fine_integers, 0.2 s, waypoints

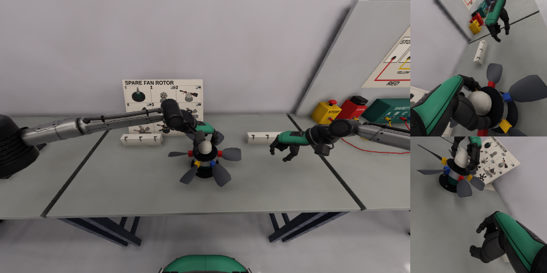R 468 -299 102, -1 0 -100, 70 71 -1, 20, tips 15 23 124, 16 71 126, 6 44 74, -10 40 66, -21 39 60. L 488 0 133, 0 0 -100, -63 78 0, 66, tips 15 -6 124, 24 -87 126, 6 -87 125, -10 -40 66, -21 -40 59. Base. Head 0 39. Camera 117 0 537, 73 0 -68, 0 -100 0
46806,-29884,10198,-11933,-28992,57,1958,1506,2267,12447,1561,7070,12568,602,4379,7403,-957,4014,6595,-2096,3880,5974,48754,10,13266,10499,-29592,46,6583,1516,-629,12435,2380,-8739,12584,602,-8685,12524,-994,-4023,6620,-2122,-3956,5919,0,0,0,9,6814

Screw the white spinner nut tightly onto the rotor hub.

46818,-29902,10192,-11934,-28995,58,1958,1527,2242,12381,1554,7083,12497,597,4400,7373,-963,4033,6594,-2072,3870,5971,48775,-97,13231,15837,-27119,48,6597,1501,-640,12436,2380,-8756,12584,600,-8676,12527,-995,-3996,6555,-2186,-3966,5876,-2,13,3,14,6813
